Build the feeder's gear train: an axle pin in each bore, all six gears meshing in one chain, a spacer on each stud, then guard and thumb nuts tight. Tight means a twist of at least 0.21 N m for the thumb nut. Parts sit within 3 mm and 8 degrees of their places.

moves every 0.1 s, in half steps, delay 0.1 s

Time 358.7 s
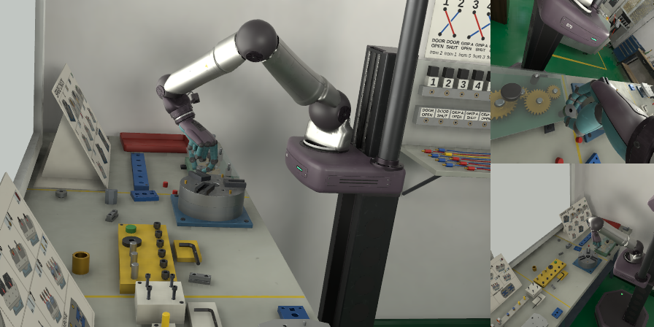C517 R482637684500600500587500451020t514528624i524564625m506563625r490542556l478542551e508540641

R501498506500582500500t506526491i497484494r500501500
R501498506499582502500
R502498507499584502500
R502498507499584502500
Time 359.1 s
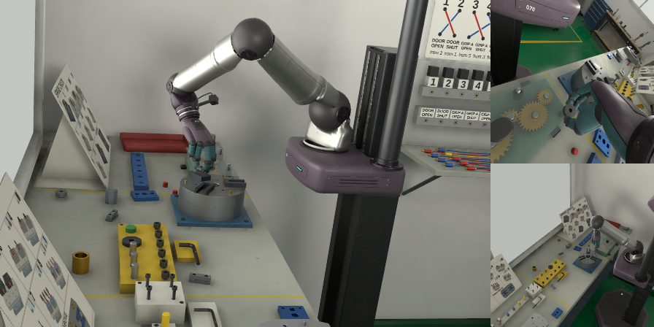C517 R482637684501600500552500414020t515528624i524564625m506563625r490543556l478542551e506539645

R503498505500584500500
R503498505500584500500e512486502
R503498505502584501500e515486497
R505498507502584501500e519484492
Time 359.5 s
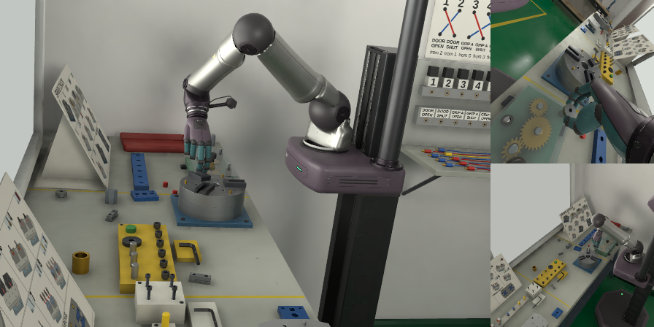C517 R482637684501600500513500401020t515528624i524564625m506563625r490543556l478542551e507537647

R505498507502584501500e525482489
R505498507500584500500e530480486
R506500505500584500500e535480480
R506498505500584500500e542482475
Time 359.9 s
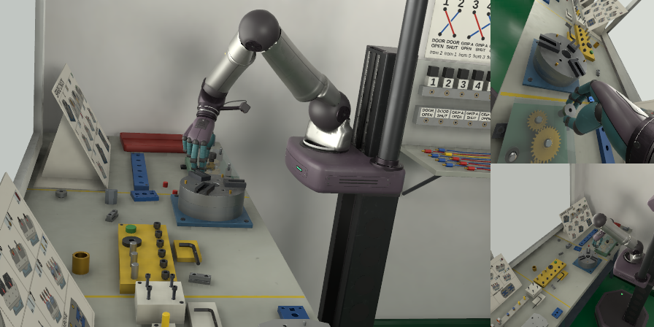C517 R482637684500600500468500405020t515529624i524564625m506563625r490543556l478542551e510534645

R506498505500582500500i496482493m500488495e547482469
R506498505500574500500e548484467
R505498504502564501500e545488467
R505498504502552501500e540490471
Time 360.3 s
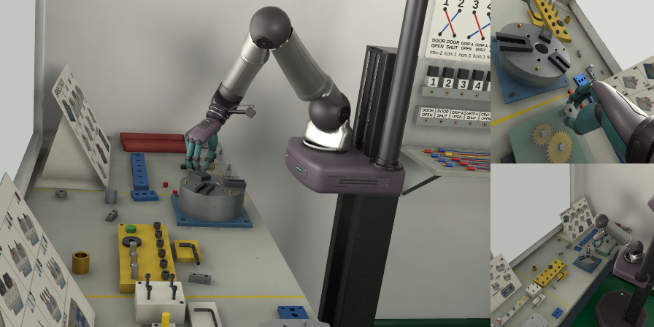C517 R482637684500600500430500429020t516529624i523565625m506563625r490543556l478542551e517531641

R506498502502540501500e535492477
R506498502500526500500e523496485
Rt502526490e515498491
hold
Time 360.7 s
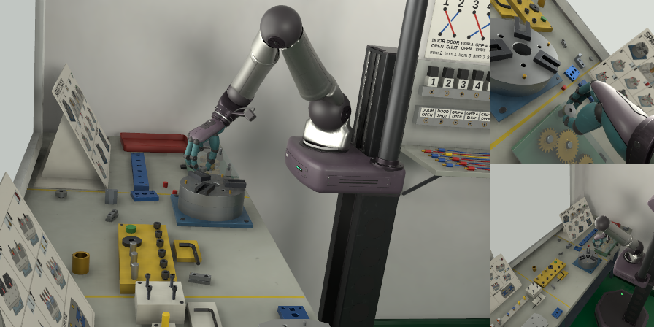C517 R482637684500600500415500448020t517529624i522565625m506562625r490543556l478542551e522530637

hold
hold
R505498504500508500500
R505500504500516500500t501525490
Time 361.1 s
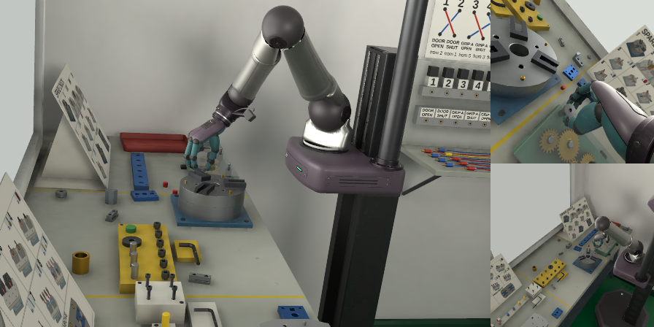C517 R482637684500600500413500450020t516529624i522565625m506562625r490543556l478542551e523530636

R505500504500528500500
R506500502501540498500
R506498502501552498500
R506498502501562498500e571498458
